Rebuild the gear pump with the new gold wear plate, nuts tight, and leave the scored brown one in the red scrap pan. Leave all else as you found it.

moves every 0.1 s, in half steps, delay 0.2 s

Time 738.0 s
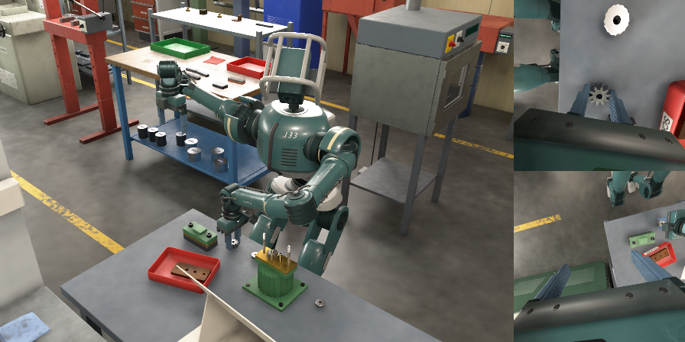C530 R429681634501600500575499433110e425661701 L482770575500600500434500425033e534694525

hold
L500482500
L500462500
L499432498e505458495
L503410495e508444491
L513402480499498498500e525440485
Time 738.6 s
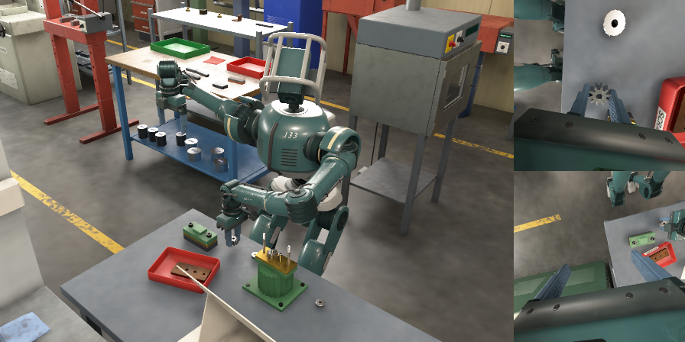C530 R429681634501600500575499433110e425661701 L483764575500600500434500425033e535692524

L526404461499496498500
L536408444500494500500
L545414431500494500500
L548416426499494498500
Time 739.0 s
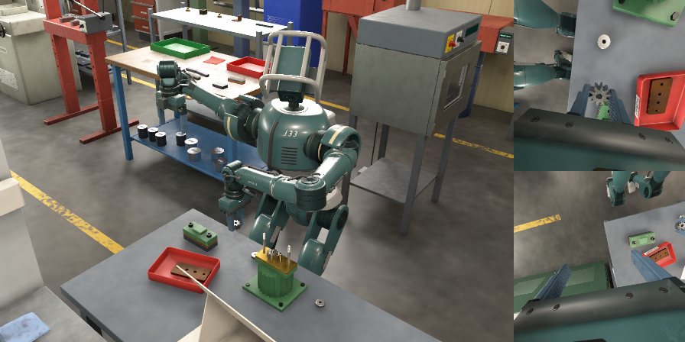C530 R429681634501600500575499433110e425661701 L486744569500600500436500423033e540680521

L549416424499492498500
L551424423499492498500
L556434418500492500500e595478490
L561450408500492500500e598488495
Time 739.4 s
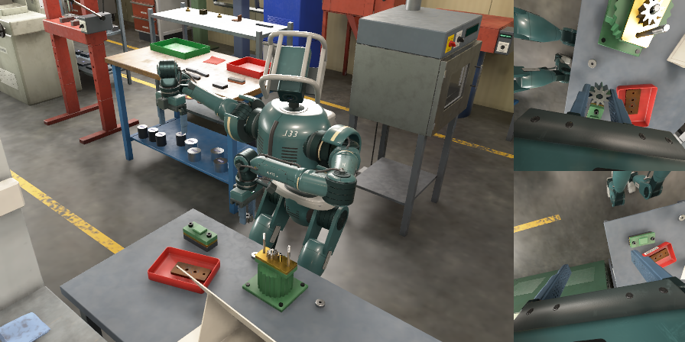C530 R429681634501600500575499433110e425661701 L497725553500600500440500420033e559672515

L564470403499492498500e597502497
L566486402499492498500e592512501
L562498410500494500500e583516506
L552510427500494500500
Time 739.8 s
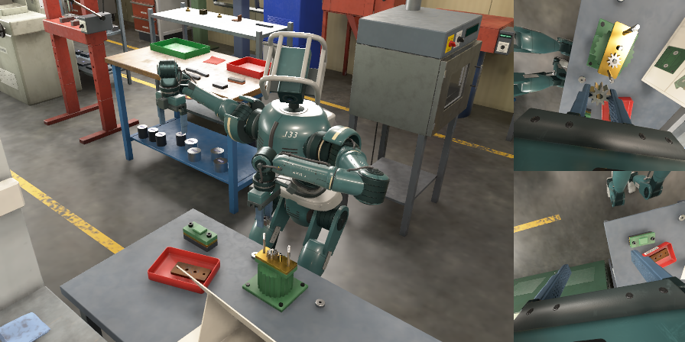C530 R429681634501600500575499433110e425661701 L510716534500600500445500417033e580670514

L535522448
L518542470
L505554488
L501546498
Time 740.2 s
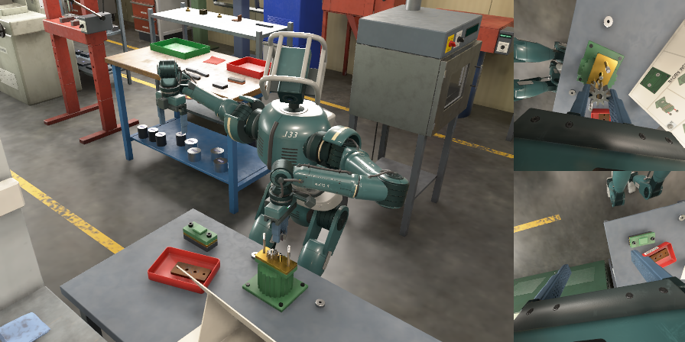C530 R429681634501600500575499433110e425661701 L521719519500600500448500415033e594674515

L500530500
L500516500
L500510500
hold
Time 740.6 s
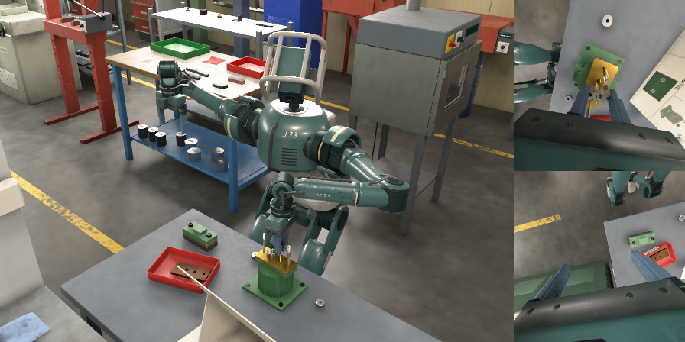C530 R429681634501600500575499433110e425661701 L521728519500600500448500415033e596678515

hold
hold
L501506502
L501514502
L500522500
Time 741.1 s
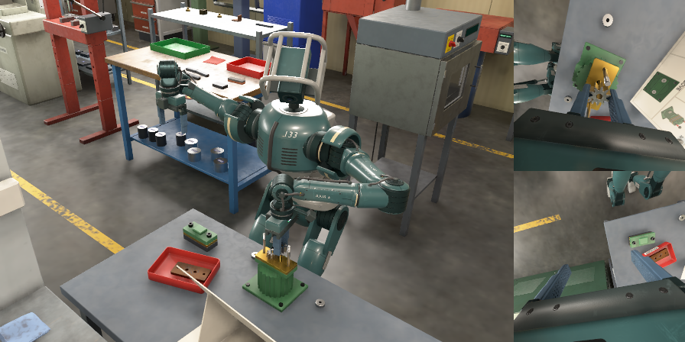C530 R429681634501600500575499433110e425661701 L521729519500600500448500415033e596678515

L500526500
L500528500
L500536500
L500544500
